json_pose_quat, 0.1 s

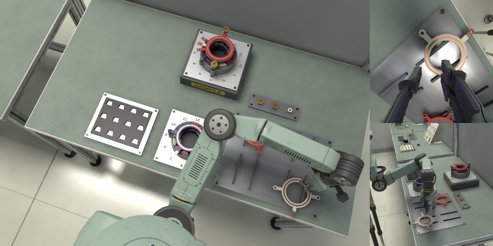R 525 -396 103, -1 1 -100, -77 64 1, 34. Base. Camera 246 -37 1193, 30 11 -95, 33 -94 0
{"arm": {"position": [0.525, -0.396, 0.103], "rotation": [0.000, -0.424, 0.906, 0.007], "gripper": 0.034}, "base": [0.000, 0.000, 0.000]}

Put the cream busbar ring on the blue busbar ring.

{"arm": {"position": [0.525, -0.407, 0.079], "rotation": [-0.001, -0.426, 0.905, 0.000]}}
